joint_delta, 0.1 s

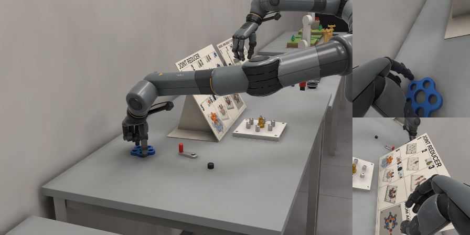R joints 62 93 -48 118 116 -59 -20, 529 -224 1045, 0 0 -100, 50 87 0, 25, tips 17 26 124, 25 68 125, 6 67 125, -13 40 67. L joints 63 55 -64 55 108 -51 -40, 723 334 841, -1 0 -100, -74 67 0, 55, tips 17 2 124, 28 -94 125, 6 -44 75, -13 -40 67. Torso joints 607. Camera 48 1517 1373, 39 -87 -31, -91 -40 -3

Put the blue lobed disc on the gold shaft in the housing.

R500500500500500500500501t500500500i500500500m500500500r500500500 L495496502494499503495493t500495500i500505500m500500499r500500499
